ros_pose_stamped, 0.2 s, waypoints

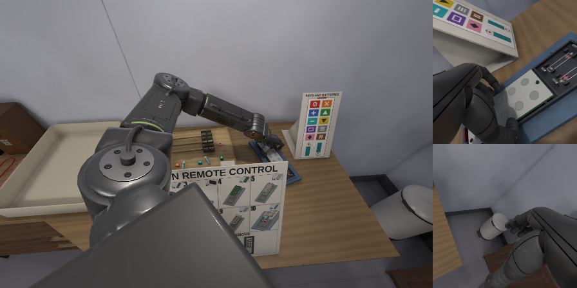R 505 -161 380, 0 0 -100, 100 0 0, 81, tips 13 -10 103, 18 89 104, 3 89 105, -11 90 102, -24 88 86. L 550 274 22, -1 -8 -100, -97 26 -1, 28, tips 13 -13 91, 13 -69 92, 5 -38 53, -8 -36 47, -18 -35 43. Base. Head 53 49. Camera 101 62 600, 39 52 -76, 80 -61 0
right_pose: {position: {x: 0.5053, y: -0.1606, z: 0.3796}, orientation: {x: -0.708, y: -0.707, z: 0.001, w: 0.000}}
right_gripper: {position: 0.0806}
right_thumb: {thumb_x: 0.0125, thumb_y: -0.0103, thumb_z: 0.1033}
right_index: {index_x: 0.0178, index_y: 0.0890, index_z: 0.1043}
right_middle: {middle_x: 0.0033, middle_y: 0.0895, middle_z: 0.1053}
right_ring: {ring_x: -0.0106, ring_y: 0.0899, ring_z: 0.1022}
right_little: {little_x: -0.0237, little_y: 0.0878, little_z: 0.0858}
left_pose: {position: {x: 0.5499, y: 0.2741, z: 0.0221}, orientation: {x: 0.607, y: -0.793, z: 0.027, w: 0.027}}
left_gripper: {position: 0.0280}
left_thumb: {thumb_x: 0.0131, thumb_y: -0.0126, thumb_z: 0.0910}
left_index: {index_x: 0.0131, index_y: -0.0685, index_z: 0.0920}
left_middle: {middle_x: 0.0053, middle_y: -0.0378, middle_z: 0.0532}
left_ring: {ring_x: -0.0082, ring_y: -0.0359, ring_z: 0.0472}
left_little: {little_x: -0.0183, little_y: -0.0347, little_z: 0.0430}
base: {forward: 0.0000, left: 0.0000, turn_left: 0.000}
head: {pan: 0.920, tilt: 0.861}

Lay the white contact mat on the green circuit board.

right_pose: {position: {x: 0.5055, y: -0.1607, z: 0.3795}, orientation: {x: -0.708, y: -0.707, z: 0.001, w: 0.001}}
left_pose: {position: {x: 0.5503, y: 0.2738, z: 0.0218}, orientation: {x: 0.607, y: -0.793, z: 0.027, w: 0.027}}
left_gripper: {position: 0.0126}
left_thumb: {thumb_x: 0.0128, thumb_y: -0.0171, thumb_z: 0.0895}
left_index: {index_x: 0.0141, index_y: -0.0617, index_z: 0.0904}
left_middle: {middle_x: 0.0053, middle_y: -0.0378, middle_z: 0.0531}
left_ring: {ring_x: -0.0083, ring_y: -0.0361, ring_z: 0.0469}
left_little: {little_x: -0.0178, little_y: -0.0340, little_z: 0.0437}
base: {forward: 0.0000, left: 0.0003, turn_left: 0.000}
